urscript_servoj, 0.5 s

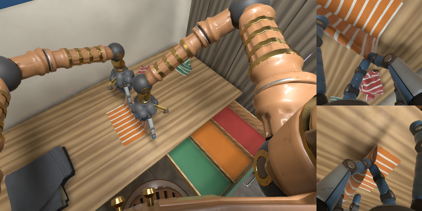R joints 25 96 -126 118 77 -55 -1, 515 -62 982, 0 1 -100, -11 99 1, 0, tips 0 -7 179, 115 0 177, 0 12 180, -115 0 177. L joints 18 84 -110 79 87 -69 -21, 731 18 985, -1 0 -100, -11 99 1, 0, tips 0 9 180, 115 0 177, 0 -10 181, -115 0 177. Torso joints 507. Base. Head -15 57. Camera 108 -19 1738, 52 -14 -84, -26 -97 0
servoj([0.4378, 1.6781, -2.2000, 2.0660, 1.3405, -0.9637, -0.0150]) # right
rq_move(255) # right
set_thumb([0.000, -0.007, 0.179]) # right
set_index([0.115, 0.000, 0.177]) # right
set_middle([0.000, 0.012, 0.180]) # right
set_ring([-0.115, 0.000, 0.177]) # right
servoj([0.3135, 1.4609, -1.9255, 1.3804, 1.5252, -1.2074, -0.3654]) # left
rq_move(255) # left
set_thumb([0.000, 0.009, 0.180]) # left
set_index([0.115, 0.000, 0.177]) # left
set_middle([0.000, -0.010, 0.181]) # left
set_ring([-0.115, 0.000, 0.177]) # left
set_torso([0.507])
set_base([0.000, 0.000, 0.0000])
set_head([-0.2613, 0.9948])

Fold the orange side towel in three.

servoj([0.4414, 1.6727, -2.2063, 2.0627, 1.3307, -0.9616, -0.0158]) # right
set_thumb([0.000, 0.002, 0.174]) # right
set_index([0.116, 0.000, 0.178]) # right
set_middle([0.000, -0.004, 0.171]) # right
servoj([0.3093, 1.4559, -1.9266, 1.3778, 1.5167, -1.2016, -0.3611]) # left
set_thumb([0.000, -0.001, 0.174]) # left
set_middle([0.000, 0.006, 0.171]) # left
set_ring([-0.116, 0.000, 0.177]) # left
set_base([0.000, 0.000, 0.0005])
